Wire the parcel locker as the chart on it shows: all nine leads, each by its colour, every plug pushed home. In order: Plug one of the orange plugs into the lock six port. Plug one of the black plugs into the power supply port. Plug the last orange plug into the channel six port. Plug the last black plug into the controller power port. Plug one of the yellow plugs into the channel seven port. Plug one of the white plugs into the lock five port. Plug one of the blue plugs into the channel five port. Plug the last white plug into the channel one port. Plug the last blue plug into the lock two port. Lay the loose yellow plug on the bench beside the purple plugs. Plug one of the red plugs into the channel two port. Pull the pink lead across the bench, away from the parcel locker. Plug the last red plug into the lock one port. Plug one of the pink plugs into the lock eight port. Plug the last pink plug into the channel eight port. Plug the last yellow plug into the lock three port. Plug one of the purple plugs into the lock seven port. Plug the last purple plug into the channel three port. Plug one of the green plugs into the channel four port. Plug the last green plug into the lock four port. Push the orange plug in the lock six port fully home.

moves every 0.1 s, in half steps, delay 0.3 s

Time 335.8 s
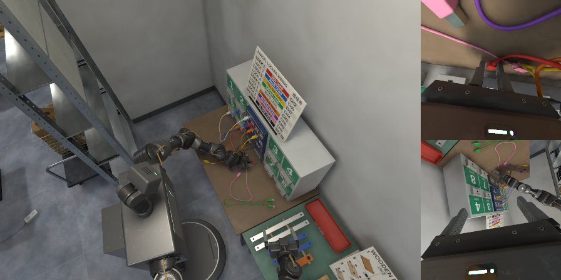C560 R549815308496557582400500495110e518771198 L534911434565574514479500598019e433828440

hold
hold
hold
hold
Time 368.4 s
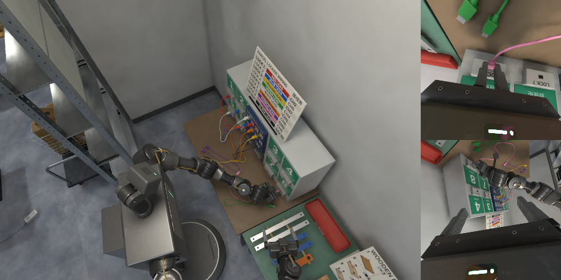C560 R549815308496557582400500495110e518771198 L566898380560575528458499591015e466833395

L514500507
L514500507
hold
hold
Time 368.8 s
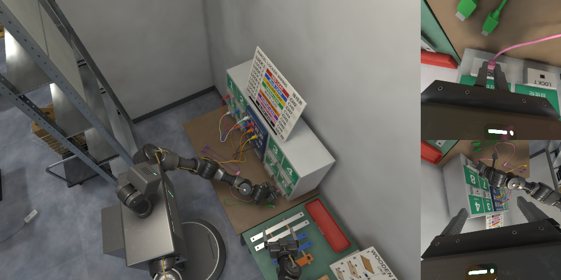C560 R549814308496557582400500495110e518771198 L568898381559575528458499591015e467833394

hold
hold
hold
hold
hold
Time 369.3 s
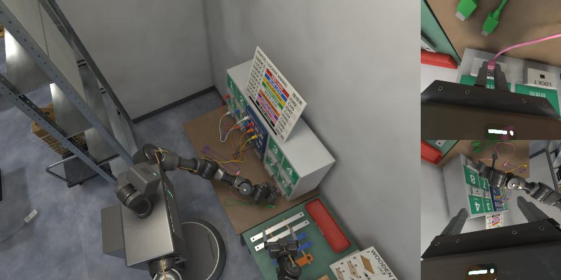C560 R549814308496557582400500495110e518771198 L568898381559575528458499591015e467832394

L511500506
L508498503
L504500502
L501500502
L499500498
L496500498
L495500497
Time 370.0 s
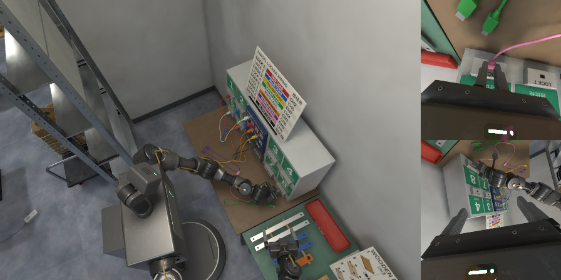C560 R549815308496557582400500495110e519771198 L568898381559575528458499591015e467833395

hold
hold
hold
hold
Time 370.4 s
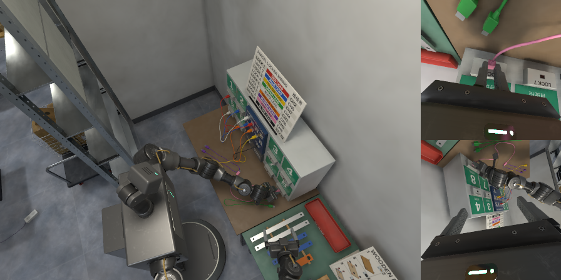C560 R550815308496557582400500495110e519771198 L567899381560574528458499591015e466833395

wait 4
L495500497498500501514
L495500497498500501513
hold
hold
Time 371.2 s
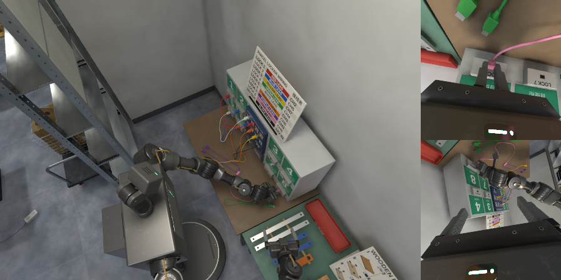C560 R549815308496557582400500495110e518771198 L567899381561574528458499591015e466833395

hold
hold
hold
hold
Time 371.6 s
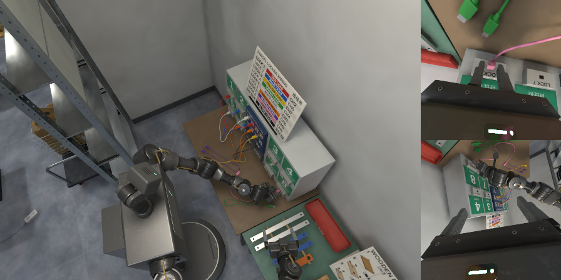C560 R549815308496557582400500495110e518771198 L567898380560575528458500591028e466833395

L496492498
L493484498
L485474495
L478466493
L469458492e481504536
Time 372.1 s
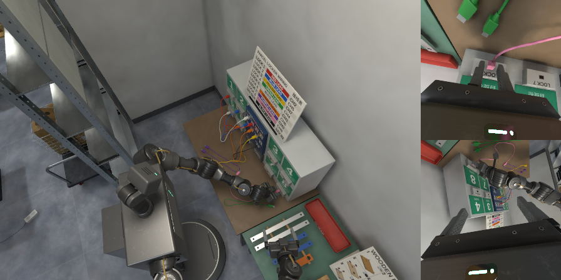C560 R549815308496557582400500495110e518771198 L567898380560575528458500591028e466833395

L459456499500498500503
L443468510500494500500
L429484522500490500497
L421496534500488500500
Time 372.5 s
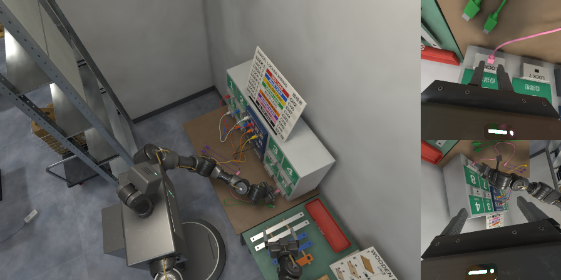C560 R549815308496557582400500495110e518771198 L563892379560575528458500591028e463835400

L417500538500488500497
L418500543502488499500
L419500544502488499500
L422508547501486502500
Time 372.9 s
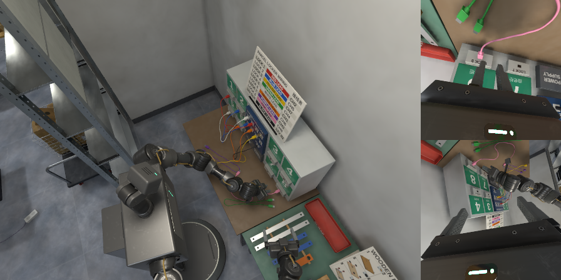C560 R549815308496557582400500495110e518771198 L550887383559575531454500589025e455836410

L426516549501484502500
L434528552500482500503
L439536558500480500500
L439542561500480500500
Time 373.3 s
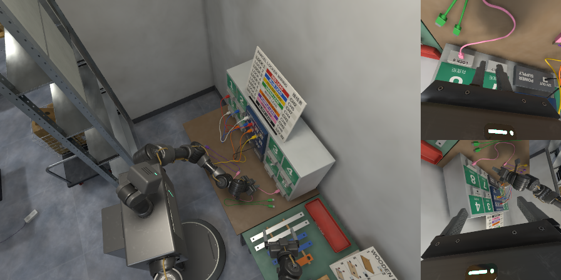C560 R549815308496557582400500495110e518771198 L534888391556574536447500585024e447835422

L441542563500480500496
L445538556500482500500
L451534551500484500500e474496522
L459528541501488502500
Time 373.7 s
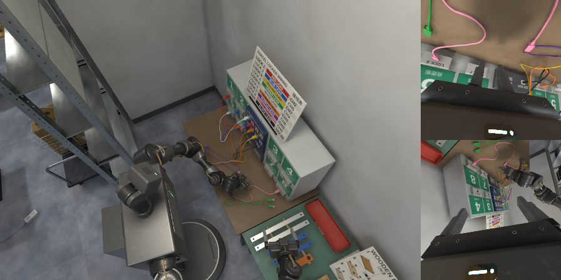C560 R549815308496557582400500495110e518771198 L524893400552575542438500578027e441833429

L467522535501490502500
L473520524500492500500
L477516520500492500500
L485512513
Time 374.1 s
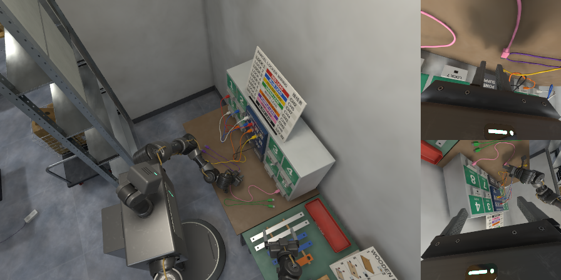C560 R549815308496557582400500495110e518771198 L513900411547574547429500571023e435833434

L491506508500496500500
hold
L498500501
hold
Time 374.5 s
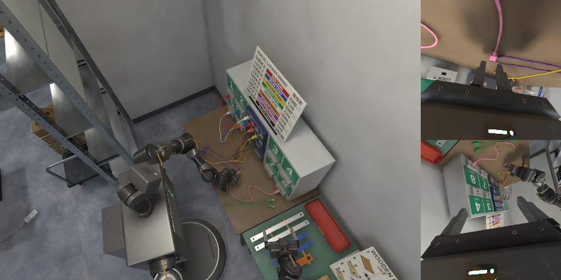C560 R549815308496557582400500495110e518771198 L508904416544575550425499567023e432833435

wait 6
L501504502
L503510503
L504518502
L503524500
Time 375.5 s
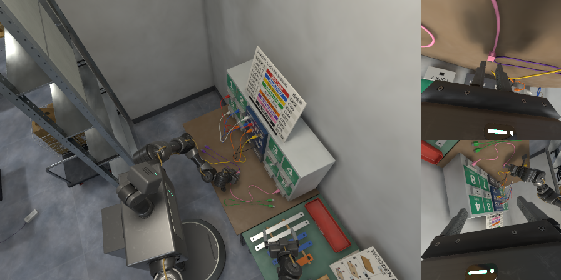C560 R549815308496557582400500495110e518771198 L507904416544574550425500566023e432833435

L503524500
L505520503
L505512503
L501508502
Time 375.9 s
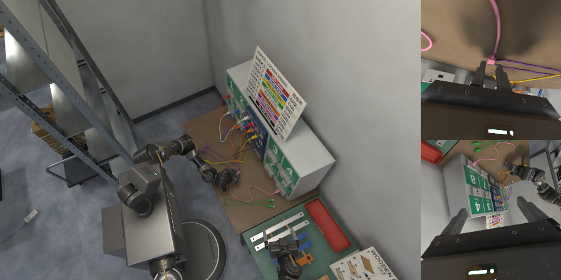C560 R549815308496557582400500495110e518771198 L508907417544575550425499566023e432835433

hold
hold
L500500500
hold
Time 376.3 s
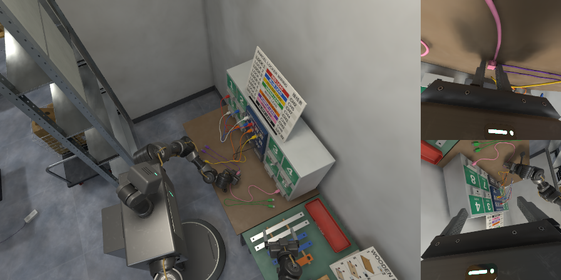C560 R549815308496557582400500495110e518771198 L509910417544574550425500566023e431836431

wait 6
L500500500500500500477
hold
hold
hold
hold
hold
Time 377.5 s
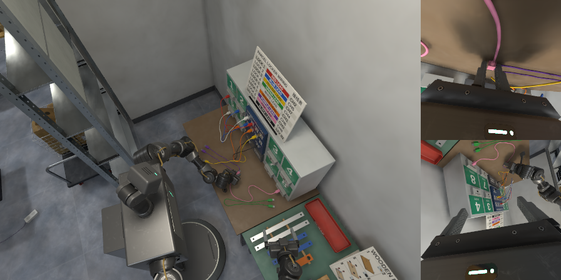C560 R549815308496557582400500495110e518771198 L509911417544574550425500566016e431836431

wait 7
L500492500
L500482500
L503470500502502499500
L506462500502504499500
L508454503503510497500
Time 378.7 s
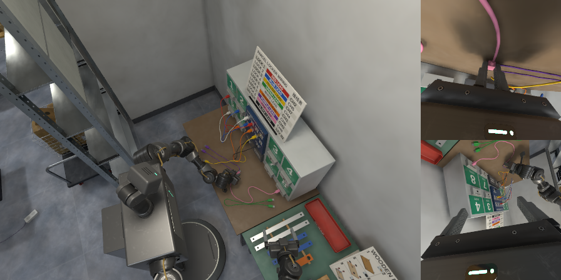C560 R549815308496557582400500495110e518771198 L509910417544574550425500566015e431836431

L514448504503518495500
L518446505506526492500
L524446506506532492500e508452549
L524446509508536491500
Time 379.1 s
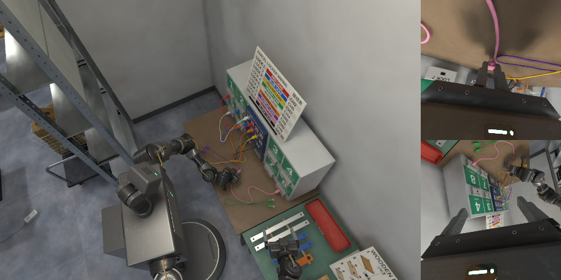C560 R549815308496557582400500495110e518771198 L510903417546574550427500568015e432833435

L522446507508536491500
L522440507505534490500
L525434510503530492500
L520426517503522495500
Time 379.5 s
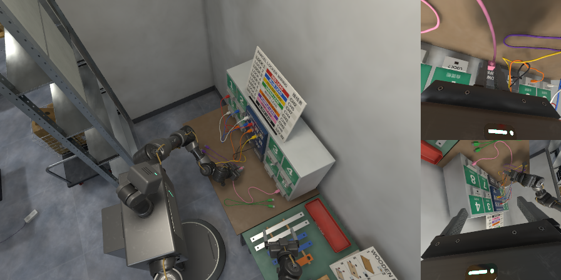C560 R549815308496557582400500495110e518771198 L514893418559569542441500581015e434824444

L520416523503518495500e480444544
L520410525502514496500
L521408527500514497500
L521416524498510501500
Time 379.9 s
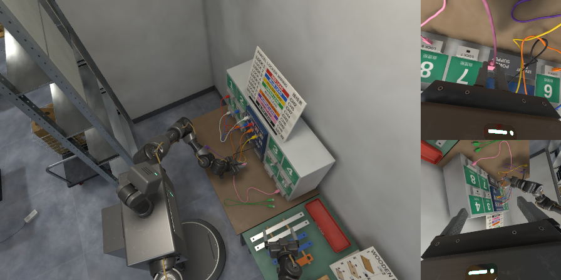C560 R549815308496557582400500495110e518771198 L518882420569565533457500591015e431815452

L524424524498506504500e505446527
L527442527498498510500e534450515
L528456529495490515500
L526470530493486517500
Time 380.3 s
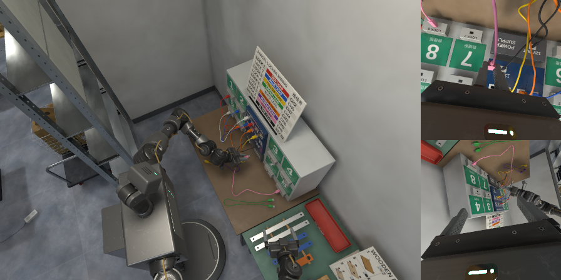C560 R549815308496557582400500495110e518771198 L522865425574562526466500594015e427804460

L524478527493486517500
L517486522496488514500
L512490516498490513500
L508494512498492510500
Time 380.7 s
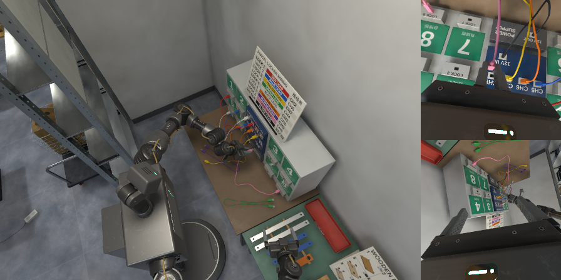C560 R549815308496557582400500495110e518771198 L527854430568568526464500593015e435797462

L505496506
hold
hold
L500500500
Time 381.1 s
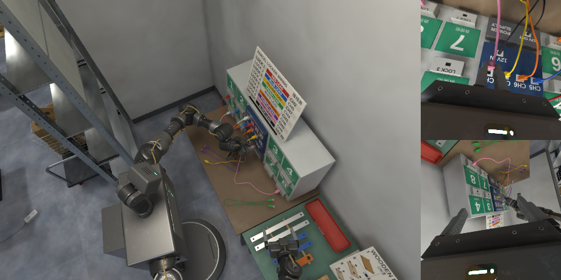C560 R549815308496557582400500495110e519771198 L530851434561574529458499591015e443794459

hold
hold
hold
hold
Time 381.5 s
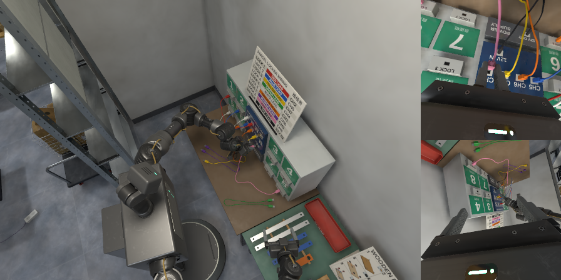C560 R549815308496557582400500495110e518771198 L530851434560575529457499590015e444794459

hold
hold
hold
hold
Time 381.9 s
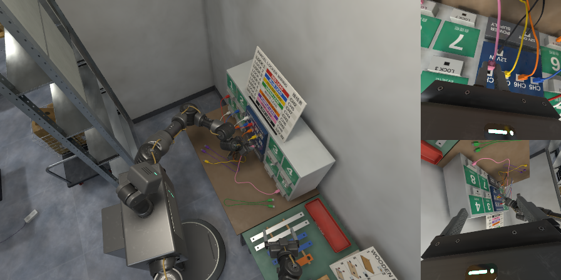C560 R549815308496557582400500495110e518771198 L530851434560575529457499590015e444794459

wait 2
L503500500
L505500503498500501500
L511500506
L516498510
L521498511
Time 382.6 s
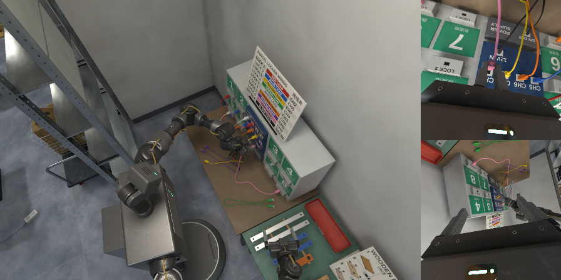C560 R549815308496557582400500495110e518771198 L530851434560575529457499590015e444794459

L521498511
L516500510498500501500
L512500508
L508498506
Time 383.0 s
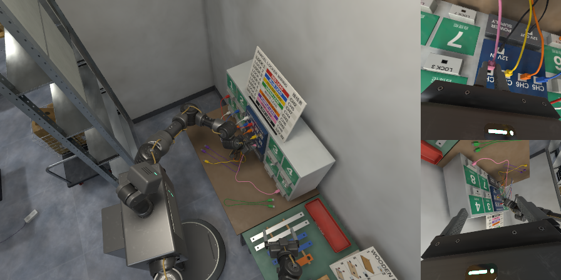C560 R549815308496557582400500495110e518771198 L534851436559575529457499590015e445794459

L505498503
hold
hold
L500500500
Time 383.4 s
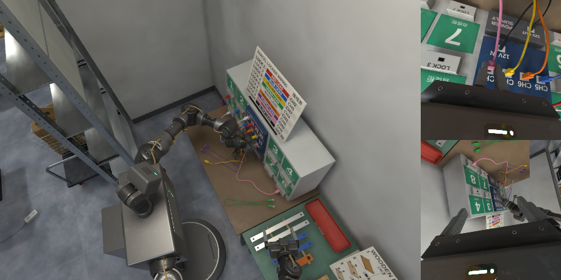C560 R549815308496557582400500495110e518771198 L536851437559576528457500590015e446794458

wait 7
L500500500
L503500500503502500500
L504500502
L507500502
L507500502
L507498502
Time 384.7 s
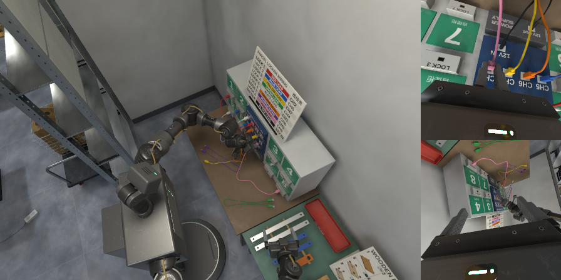C560 R549815308496557582400500495110e518771198 L537851438559576529457499590015e446794458

L507500502
L508500503
L510500505
L511500504
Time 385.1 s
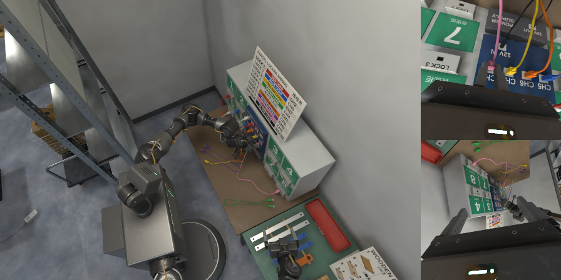C560 R549815308496557582400500495110e519771198 L538851438559576529458499591015e447794458

L511500504e507494499
L511500504
L512500505
L514500507
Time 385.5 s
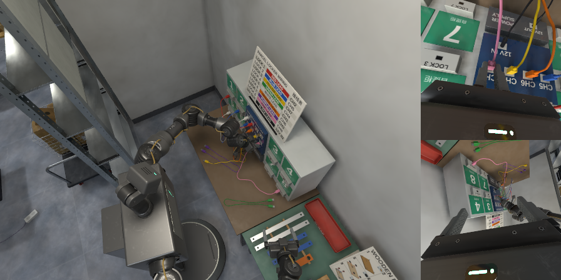C560 R549815308496557582400500495110e519771198 L539851439559576529458499591015e447794457

L515500508
L517500507
L518500508
L517502507
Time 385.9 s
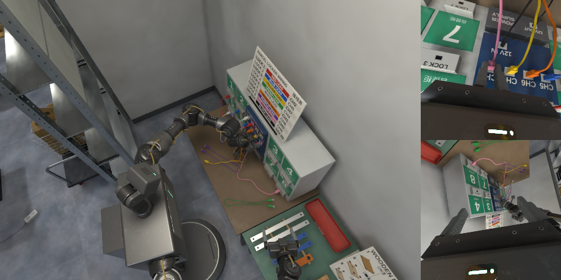C560 R549814308496557582400500495110e519771198 L539851439558576529458498591015e448793457

hold
hold
hold
hold
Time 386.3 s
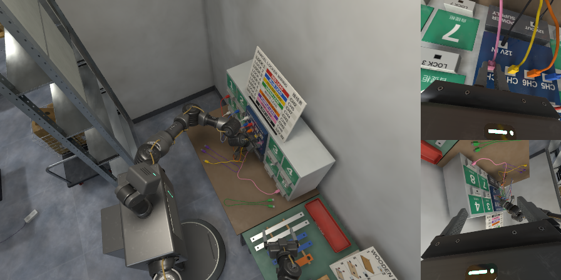C560 R549814308496557582400500495110e519771198 L540851439558576528458498591015e449793457

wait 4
L511502504
L508502503
L504502502
L502500499
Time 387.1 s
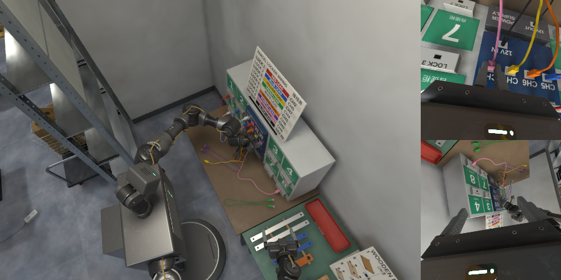C560 R548814308496557582400500495110e519771198 L540851439558576529458498591015e449793457

L497500497
L495500494
hold
L495500494
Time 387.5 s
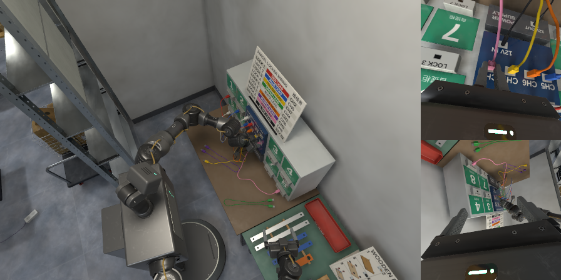C560 R549815308496557582400500495110e518771198 L540851439559576529457498590015e448793457

hold
hold
hold
hold
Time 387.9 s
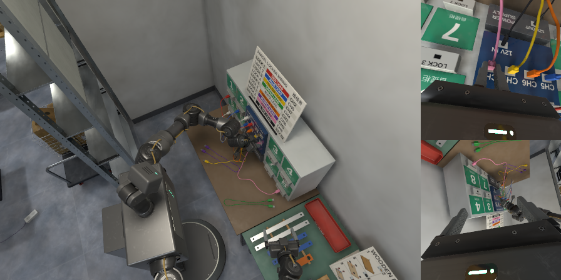C560 R549815308496557582400500495110e519771198 L540851439559575529457499590015e448793458

hold
hold
L493500495
L493500495498500501514
L493500495498500501513
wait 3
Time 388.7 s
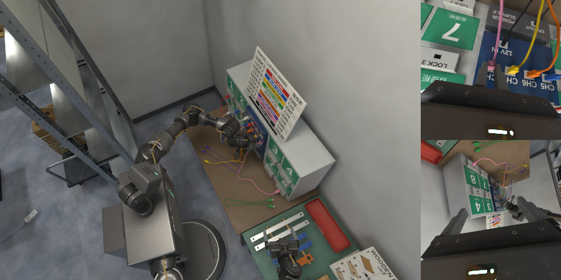C560 R550815308496557582400500495110e518771198 L540851439559575529457499590017e448793458

hold
hold
hold
hold
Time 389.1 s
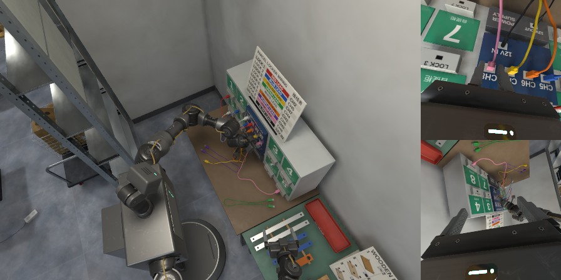C560 R549815308496557582400500495110e518771198 L539851439559576529457499590028e448793458

L492492497
L486484493
L477472489
L467466484500504500500
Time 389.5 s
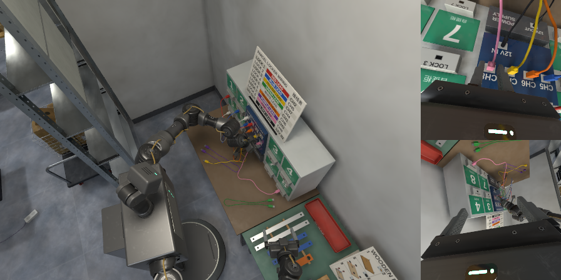C560 R549815308496557582400500495110e519771198 L539851439559576529457499590028e448793458

L454470474500514500500
L444482467500526500505
L433504457500542500500
L425518451499554498500
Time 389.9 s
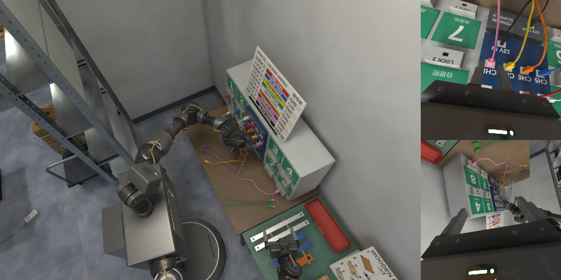C560 R549815308496557582400500495110e518771198 L535846437559575528458499591028e447792459

L424528452500562500497
L429530458501564502500e402484528
L441532466503564503500
L449536475502564506500
